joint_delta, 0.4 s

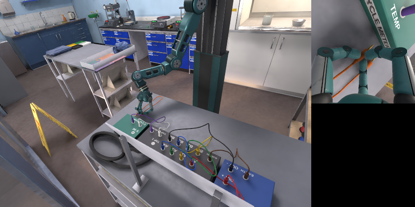R joints 18 22 70 35 -102 26, 556 -44 845, 50 13 -86, 60 -76 23, 12, tips 0 -15 136, 11 7 135, -13 7 136. Torso joints 752. Base. Camera 939 643 1503, -47 -64 -60, -74 66 -12

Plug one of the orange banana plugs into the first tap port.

R500499523503482512497t500501499i499500499m502498498 B500500500
